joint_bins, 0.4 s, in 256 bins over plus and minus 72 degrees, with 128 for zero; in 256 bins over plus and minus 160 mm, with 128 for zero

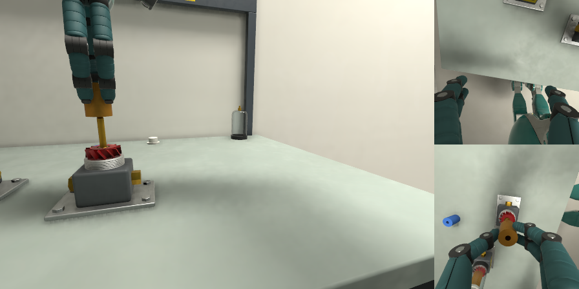R joints 122 43 -71 90 -77 97 73, 491 -12 146, 0 0 -100, -100 -5 0, 20, tips 0 -19 145, 12 18 146, -12 19 146. L joints 121 89 -71 132 -65 92 -18, 361 222 153, 0 0 -100, 0 -100 0, 126, tips 0 75 145, 12 -74 147, -12 -74 147. Torso joints 404. Base. Head -24 12. Camera 184 -38 135, 89 -40 -21, -41 -91 0

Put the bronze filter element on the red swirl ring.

126 128 127 129 127 127 128 11 128 128 128 128 128 128 128 128 128 128 128 128 128 128 128 128 255 128 128 128 128 128 128 128 128 128 128 128 128 128 128 128
